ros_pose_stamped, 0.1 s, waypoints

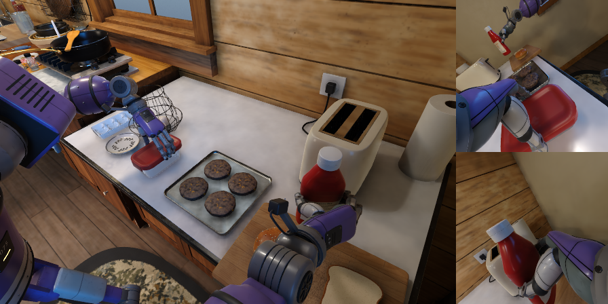R 675 17 191, 13 90 -43, 99 -13 2, 69, tips 15 6 125, 20 90 125, 3 90 126, -13 85 122. L 273 389 66, 1 -3 -100, -69 72 -3, 94, tips 14 7 124, 21 -103 125, 4 -101 125, -13 -101 122. Camera 484 -301 613, 3 76 -65, 99 -10 -7
right_pose: {position: {x: 0.6755, y: 0.0167, z: 0.1908}, orientation: {x: -0.631, y: -0.560, z: -0.410, w: 0.345}}
right_gripper: {position: 0.0695}
right_thumb: {thumb_x: 0.0148, thumb_y: 0.0055, thumb_z: 0.1246}
right_index: {index_x: 0.0203, index_y: 0.0904, index_z: 0.1253}
right_middle: {middle_x: 0.0033, middle_y: 0.0896, middle_z: 0.1257}
right_ring: {ring_x: -0.0132, ring_y: 0.0855, ring_z: 0.1219}
left_pose: {position: {x: 0.2726, y: 0.3895, z: 0.0655}, orientation: {x: -0.372, y: 0.928, z: -0.015, w: 0.000}}
left_gripper: {position: 0.0939}
left_thumb: {thumb_x: 0.0140, thumb_y: 0.0067, thumb_z: 0.1243}
left_index: {index_x: 0.0209, index_y: -0.1033, index_z: 0.1250}
left_middle: {middle_x: 0.0040, middle_y: -0.1012, middle_z: 0.1254}
left_ring: {ring_x: -0.0129, ring_y: -0.1013, ring_z: 0.1219}

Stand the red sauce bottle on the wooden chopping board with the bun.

right_pose: {position: {x: 0.6756, y: 0.0174, z: 0.1927}, orientation: {x: -0.631, y: -0.561, z: -0.410, w: 0.345}}
right_gripper: {position: 0.0553}
right_thumb: {thumb_x: 0.0193, thumb_y: 0.0525, thumb_z: 0.1136}
right_index: {index_x: 0.0201, index_y: 0.0606, index_z: 0.1224}
right_middle: {middle_x: 0.0041, middle_y: 0.0747, middle_z: 0.1238}
right_ring: {ring_x: -0.0124, ring_y: 0.0786, ring_z: 0.1217}
left_pose: {position: {x: 0.2705, y: 0.3898, z: 0.0535}, orientation: {x: -0.372, y: 0.928, z: -0.013, w: 0.003}}
left_gripper: {position: 0.0790}
left_thumb: {thumb_x: 0.0151, thumb_y: -0.0434, thumb_z: 0.1224}
left_index: {index_x: 0.0196, index_y: -0.0772, index_z: 0.1291}
left_middle: {middle_x: 0.0039, middle_y: -0.0839, middle_z: 0.1244}
left_ring: {ring_x: -0.0124, ring_y: -0.0929, ring_z: 0.1221}
